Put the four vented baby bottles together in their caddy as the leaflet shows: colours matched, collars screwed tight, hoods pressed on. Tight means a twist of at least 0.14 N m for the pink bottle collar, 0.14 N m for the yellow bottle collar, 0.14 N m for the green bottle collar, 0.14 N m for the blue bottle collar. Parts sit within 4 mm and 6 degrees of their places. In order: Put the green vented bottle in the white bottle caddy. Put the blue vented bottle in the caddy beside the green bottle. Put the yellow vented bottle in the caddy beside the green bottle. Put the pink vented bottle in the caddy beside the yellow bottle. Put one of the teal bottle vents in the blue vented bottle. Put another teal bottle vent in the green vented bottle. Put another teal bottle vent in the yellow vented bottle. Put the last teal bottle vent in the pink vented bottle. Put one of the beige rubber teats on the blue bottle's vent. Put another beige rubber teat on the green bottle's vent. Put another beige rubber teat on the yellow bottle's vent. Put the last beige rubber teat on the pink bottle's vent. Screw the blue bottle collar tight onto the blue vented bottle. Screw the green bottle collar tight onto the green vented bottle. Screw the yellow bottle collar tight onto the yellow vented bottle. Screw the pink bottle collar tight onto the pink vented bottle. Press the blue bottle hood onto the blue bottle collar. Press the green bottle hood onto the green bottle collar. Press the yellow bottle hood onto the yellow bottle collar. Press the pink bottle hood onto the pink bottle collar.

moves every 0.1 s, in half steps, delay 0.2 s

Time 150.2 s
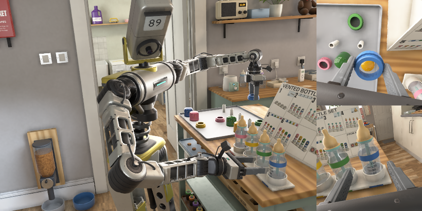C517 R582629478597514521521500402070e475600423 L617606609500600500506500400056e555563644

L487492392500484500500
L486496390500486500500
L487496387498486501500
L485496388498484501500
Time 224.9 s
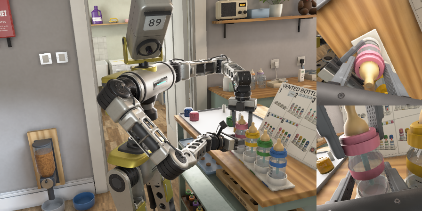C517 R589634550588514546546500411056e506615462 L586621548500600499583500444056e578562620

L498502501502608499500
L498502501500608500500
L498502501500606500500e502494499
L498502501500606500500
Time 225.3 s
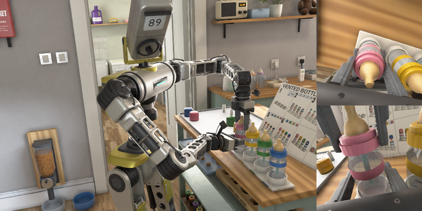C517 R589634550588514546546500411056e506615462 L586621548500600500518500402056e578562620

L498502501500608500500
L498502501500608500500
L498502501501608502500
L498502501501608502500
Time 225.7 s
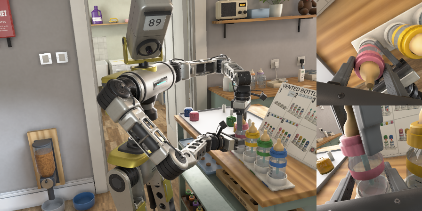C517 R589634550588514546546500411056e506615462 L586621548500600500451500413056e578562620

L498502501500608500500e501496502
L498502501500608500500
L498502501501608502500
L498502501501598502500
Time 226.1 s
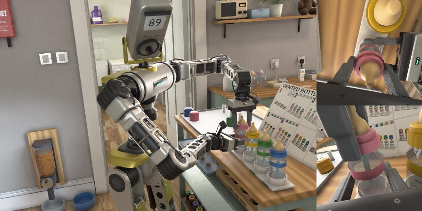C517 R589634550588514546546500411056e506615462 L586621548501600501403501475056e578562620

L498500501501582502500
L498500499499562502500
L498500499499542502500e502496499
L498500499501524502500
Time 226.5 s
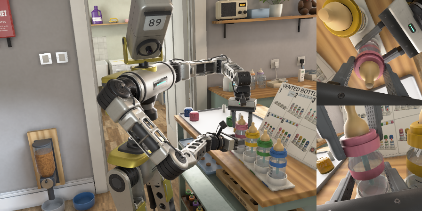C517 R589634550588514546546500411056e506615462 L586621548501600501410501544056e578562620

L498500499500510500500
hold
hold
L498500501501532502500
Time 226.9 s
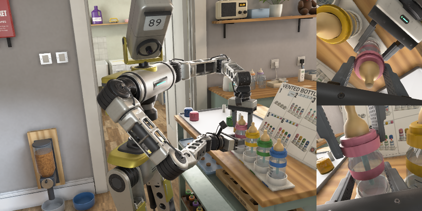C517 R589634549588514546546500411056e506615462 L586621548501600500422500562056e578561619

L498500499501564502500
L498500499501578502500
L498502499501578502500
L498502499499578502500e502496499
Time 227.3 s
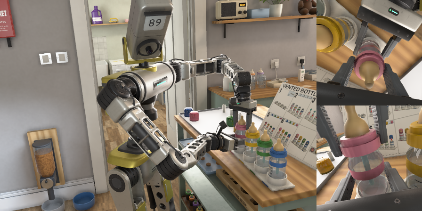C517 R589634549588514546546500411056e506615462 L586621548501600500444500583056e578562619

L496502499499578502500
L496502499500572500500
L496502499500566500500
L496502499501550502500
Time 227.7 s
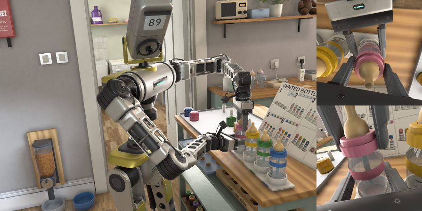C517 R589634549588514546546500411056e506615462 L586622548501600500499500600056e578561619

L498502499501534502500
L496502499499518502500
hold
hold
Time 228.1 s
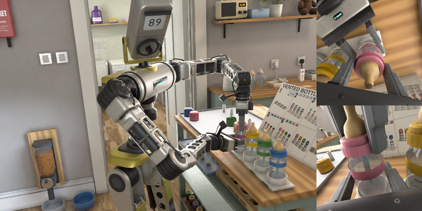C517 R589634549588513546546500411056e506615462 L586622548501600500531500595056e578562619

hold
L498502499501460502514
L498502499501418502512e502498499
L498502501498402501500
L501498502498400501500
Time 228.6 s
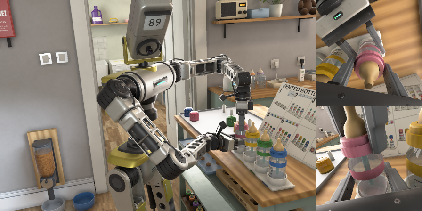C517 R589634549588514546546500411056e506615462 L586622548501600500522500598056e578562619

L501498502500400500500
L502498499500404500500e502498499
L500500500500420500500
L501500502500440500500
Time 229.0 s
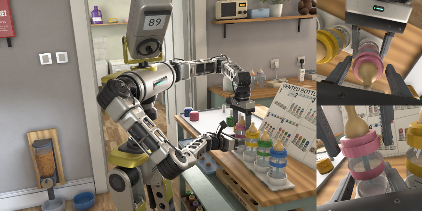C517 R589634549588514546546500411056e506615462 L586622548500600500459500591068e578562620

L500500500500466500500
L500500500
hold
hold
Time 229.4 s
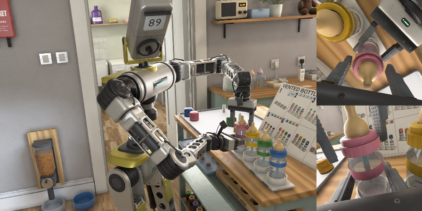C517 R589634550588514546546500411056e506615462 L586622548500600500417500556068e578562620

L500500500500500500460
L500500500500500500460
L498502501500500500460
L498500501500500500490
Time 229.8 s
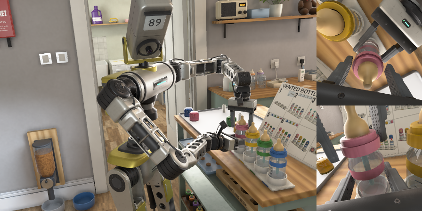C517 R589634550588514546547500412056e506615462 L586621548500600500417500555056e578562620

L498502501501518502490
L500502500501548502490
L500502500500570500500
L500502500500578500500e502496499
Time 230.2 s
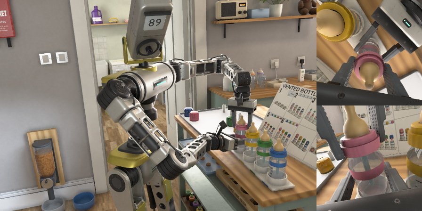C517 R589634550588514546546500411056e506615462 L586622548501600500420500559056e578562620

L500502500500578500500
L500502500500578500500
L500502500500576500500
L498502499500570500500
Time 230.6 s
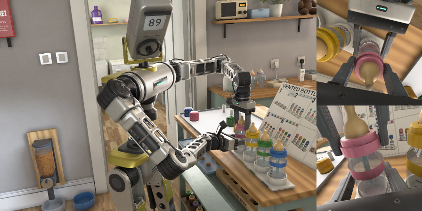C517 R589634550588514546546500411056e506615462 L586622548501600500462500593056e578561620

L498502499500558500500
L498502499500542500500
L500502500501526502500
hold
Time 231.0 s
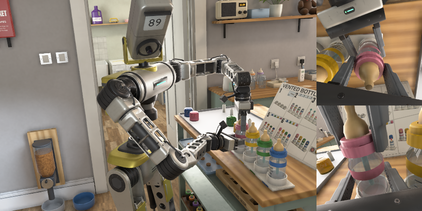C517 R589634549588514546546500411056e506615462 L586622548501600500508500600056e578562620

hold
hold
L498502501498460501514e501496502
L498502501498418501512
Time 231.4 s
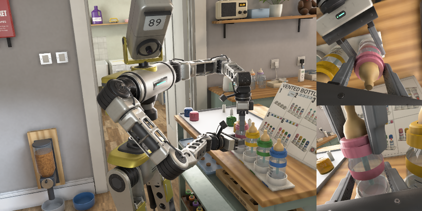C517 R589634549588514546546500411056e506615462 L586622548500600500524500597056e578562619

L500502500500402500500
L502500499500400500500
L500498500500402500500e501498502
L500498500500404500500
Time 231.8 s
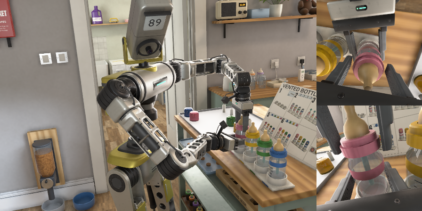C517 R589634549588514546546500411056e506615462 L586622548500600500477500597068e578562620

L500498500500420500500
L500500500500438500500
L500500500500466500500
hold
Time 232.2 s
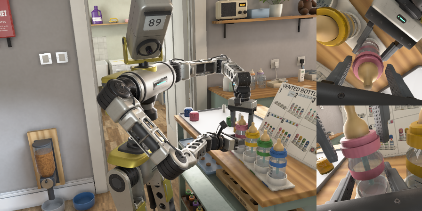C517 R589634549588514546546500411056e506615462 L586622548500600500421500561068e578562619

hold
L500500500500500500460
L500500500500500500460
L500500500500500500460
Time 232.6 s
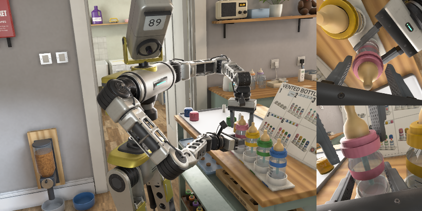C517 R589634550588514546546500411056e506615462 L586622548500600500412500548068e578562619

L498500501500500500490
L498500501500506500490
L501500502500532500490
L501500502500562500500e502494499
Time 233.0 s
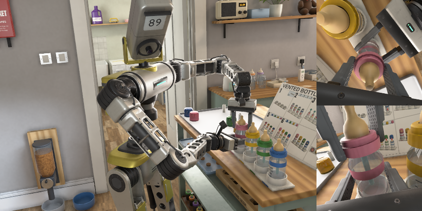C517 R589634550588514546547500411056e506615462 L586622548501600500412500548056e578562619

L500502500500576500500
L500502500500578500500
L500502500500576500500
L500500500500576500500
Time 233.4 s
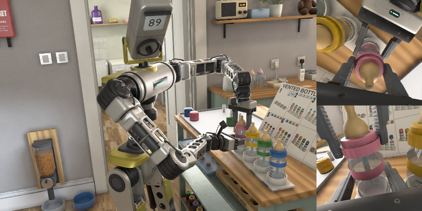C517 R589634550588514546546500411056e507615462 L586622548501600500442500582056e578561620

L498502501500574500500
L498502501500566500500
L501502502500552500500e501496502
L501502502501538502500
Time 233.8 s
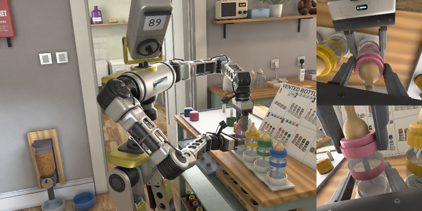C517 R589634549588514545546500411056e506615462 L586622548501600500493500600056e578562620

L499502502501522502500
hold
L498502501500506500500
hold
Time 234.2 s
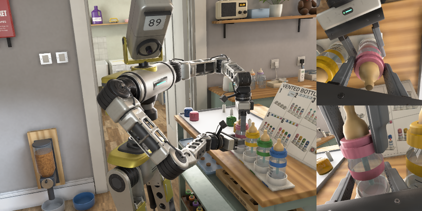C517 R589634550589514544544500410056e506615463 L586622548500600500513500599056e578562620

R500500500500496500514 L498502501500504500514
L498502501500504500512
L500500500500504500500
hold
R496500499 L500494500
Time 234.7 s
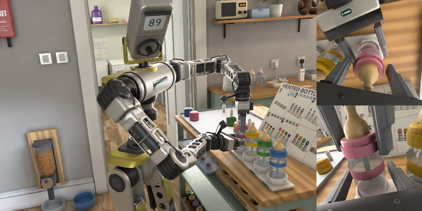C517 R589634549589514544545499411070e507615462 L586622548500600500514500599070e578562620

R479494491 L498466499
R460488482 L497434497
R440482469 L498406501
R427480460 L501396512500498500500
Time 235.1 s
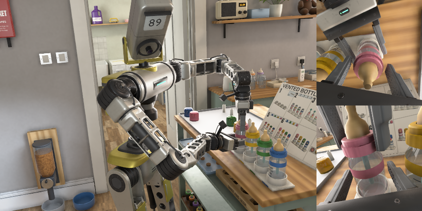C517 R587634549588514545546500411070e506615461 L586619548500600500515500599068e577561620

R422480459e459494441 L496410537501490502500
R425482463 L489436559501482504506
R438484472 L486474583499474504500
R453486480 L484506598499468504500
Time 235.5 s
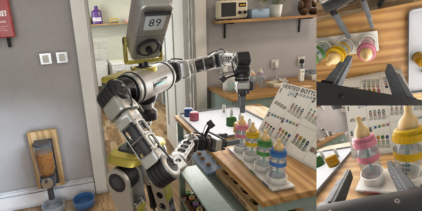C517 R573630541588514545546500411070e498615449 L585599551500600499512501599068e576555623

R474492489 L482522607499466504500
L482526607500466506500
L484528608500466506500
L485528610501466504500
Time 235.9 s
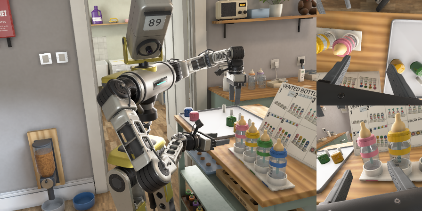C517 R562627536588514545546500411070e491614443 L582598571497600498490502600074e561558640

L483528611501466504500e391526549
L478530608499468504500e392528536
L476534606499468504500e390526529
L471536606499466504500e393518517
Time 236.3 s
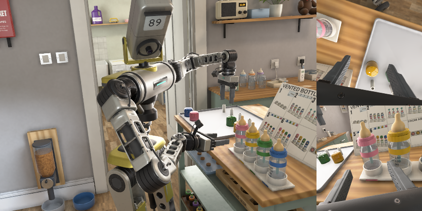C517 R562627536588514546546500411070e491614442 L579603592495600497468502595074e538563653

L469534604500466506500e399502509
L466530601499466504500e403488502
L458530603499466502500e405492495
L452528603499466502500e410504490
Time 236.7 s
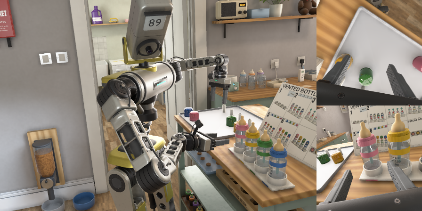C517 R562627536588514546546500411070e491614443 L572611618492599493443501582074e515567658

L451528599497468503500e417504486
L451528594497468503500e433506483
L453530594497466503500e446506484
L456530595497466503500e456510485
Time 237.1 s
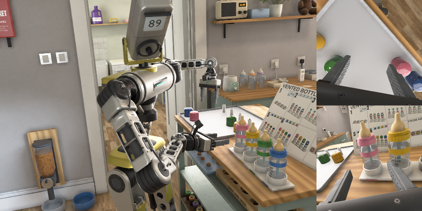C517 R562627536588514546546500411070e492614442 L562617640492599489424501565074e495566656

L455528593499468502500
L454526589499468502500
L452526590497466503500
L450528589497468503500e490512494
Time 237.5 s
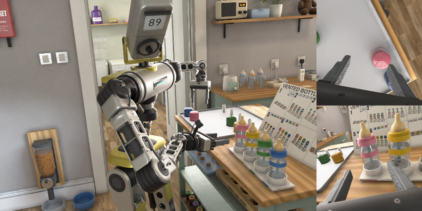C517 R562627536588514546546500411070e491614443 L552624660493598484410501544074e486568653

L455526577499472502500
L463520560498478501500
L481510534500488500500
L494504510
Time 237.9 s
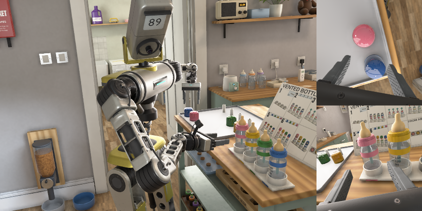C517 R562627536588514546546500411070e491614443 L542630679496598480402500522074e483569652

hold
L500500500
L500504500
L498522501
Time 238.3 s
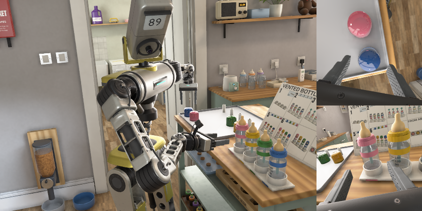C517 R562627536588514545546500411070e491614443 L539631683497598479401501517074e483570652

L498544499
L495556497
L497556497
L500544500e507508502
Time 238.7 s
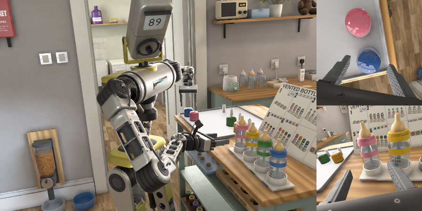C517 R562627536588514545546500411070e491614443 L539636683497598480401500517074e483571652

L502530501e510498506
L501514502
hold
hold
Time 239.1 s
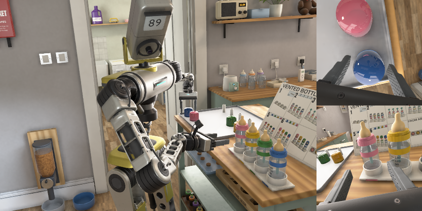C517 R562627536588514545546500411070e491614443 L539646683497598479401500517074e485574652

L502500499500500500460
L502500499500500500460
L500500500500500500460
L500500500500500500490
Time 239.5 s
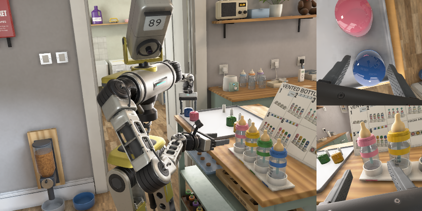C517 R562627536588514545546500411070e491614443 L539646683497598480401500517069e485573652

L500494500500500500490
L500468500500500500490e497468503
L499436498e495442505
L507412488e490444501
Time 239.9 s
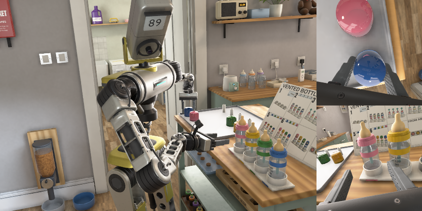C517 R562627536588514545546500411070e491614443 L539645683497598479401500517055e485573652

L514404475e487456497
L522416452500498500500
L531434431498496501500
L541458416498496501500
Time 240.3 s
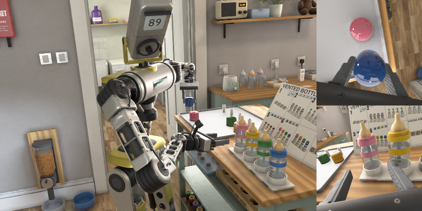C517 R562627536588514545546500411070e491614443 L541626679497598480401500517055e483562652

L548476410498496501500
L550484405498494501500e514500506
L551484401
L551484399500496500500
